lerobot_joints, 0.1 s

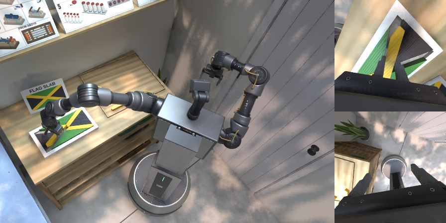R joints 139 3 -113 99 -61 45 -172, 455 -25 274, 0 0 -100, 0 -100 0, 110. L joints 45 143 -133 84 -17 40 42, -248 710 82, 1 0 -100, 6 100 0, 25. Torso joints 681. Base. Camera -751 62 1574, 54 5 -84, 35 -92 17
{"right_j1.pos": 138.8, "right_j2.pos": 2.6, "right_j3.pos": -113.0, "right_j4.pos": 98.6, "right_j5.pos": -61.5, "right_j6.pos": 45.2, "right_j7.pos": -172.4, "right_grip.pos": 100, "left_j1.pos": 45.4, "left_j2.pos": 142.5, "left_j3.pos": -132.6, "left_j4.pos": 84.3, "left_j5.pos": -17.4, "left_j6.pos": 39.6, "left_j7.pos": 41.6, "left_grip.pos": 23, "t1.pos": 680.9, "forward.pos": 0.0, "left.pos": 0.0, "turn_left.pos": 0.0}

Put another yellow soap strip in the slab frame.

{"right_j1.pos": 138.7, "right_j2.pos": 2.6, "right_j3.pos": -113.1, "right_j4.pos": 98.6, "right_j5.pos": -61.5, "right_j6.pos": 45.1, "right_j7.pos": -172.5, "right_grip.pos": 100, "left_j1.pos": 47.2, "left_j2.pos": 142.9, "left_j3.pos": -135.1, "left_j4.pos": 82.5, "left_j5.pos": -17.4, "left_j6.pos": 39.6, "left_j7.pos": 40.6, "left_grip.pos": 19, "t1.pos": 680.9, "forward.pos": -0.1, "left.pos": -0.2, "turn_left.pos": 0.0}
